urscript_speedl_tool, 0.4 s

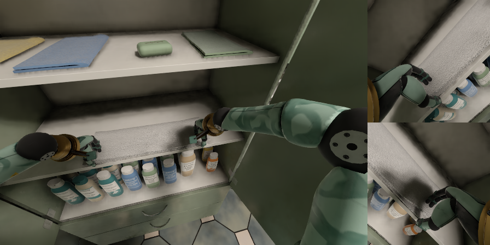R 61 395 345, 0 100 0, -25 0 97, 41, tips 13 14 104, 18 68 106, 4 67 105. L -289 395 270, 0 100 0, 21 0 -98, 41, tips 13 -13 105, 18 -67 106, 4 -67 105. Camera 1333, 0 67 74, 100 0 0

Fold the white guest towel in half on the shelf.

speedl(in_tool([0.000, 0.006, 0.000, -0.01, 0.00, 0.00]), a=5) # right
rq_move(159) # right
set_thumb([0.000, 0.012, 0.000]) # right
set_index([0.000, -0.010, 0.001]) # right
set_middle([0.000, -0.009, -0.001]) # right
speedl(in_tool([0.000, -0.002, 0.001, 0.00, 0.00, 0.00]), a=5) # left
rq_move(161) # left
set_thumb([0.000, -0.012, 0.000]) # left
set_index([0.000, 0.010, 0.000]) # left
set_middle([0.000, 0.010, 0.000]) # left
